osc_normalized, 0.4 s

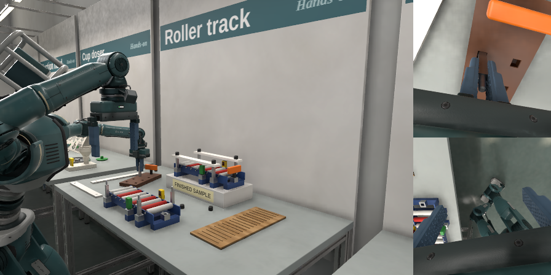R 358 -360 340, 0 0 -100, -73 -68 0, 110. L 419 577 62, 0 0 -100, 81 -59 0, 11. Base. Camera 415 -1147 468, 22 97 -13, 97 -22 1

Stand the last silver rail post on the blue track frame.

[0.000, 0.000, 0.000, 0.000, 0.000, 0.000, -1.00, 0.000, -0.028, 0.172, -0.001, 0.001, -0.007, 0.99, 0.000, 0.000, 0.000]
